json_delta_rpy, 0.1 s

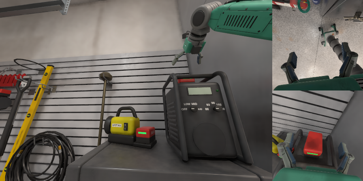R 486 -405 979, 89 -32 -34, -34 -94 0, 116. L 333 228 353, 0 0 -100, 0 -100 0, 116. Base. Head -14 -16. Camera 117 -22 693, 93 -24 27, -25 -97 0

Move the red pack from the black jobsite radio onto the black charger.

{"right": {"position": {"x": 1.0, "y": -0.2, "z": -0.3}}, "left": {"position": {"x": 0.8, "y": 0.2, "z": -0.2}}}
